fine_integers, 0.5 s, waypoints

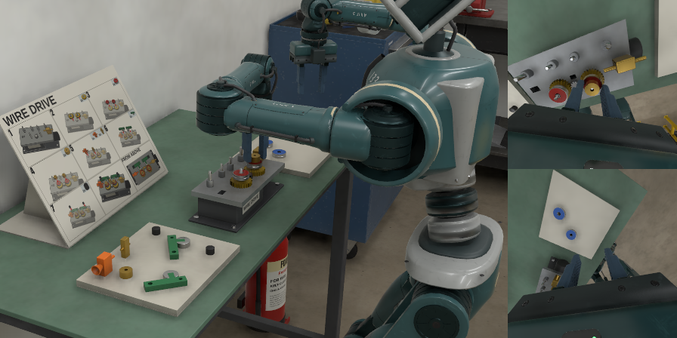R 387 -332 186, 0 0 -100, -77 -64 0, 45. L 417 -58 100, 0 0 -100, -53 -85 0, 32. Base. Camera -234 1415 791, 37 -83 -41, -91 -42 3
38667,-33180,18622,-28409,13333,42,4451,41707,-5776,9954,-30175,8715,-7,3151,0,0,0

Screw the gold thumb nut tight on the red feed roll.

38674,-33179,18619,-28409,13334,43,4451,41706,-5763,10048,-30442,-7841,-21,3151,2,-3,-1
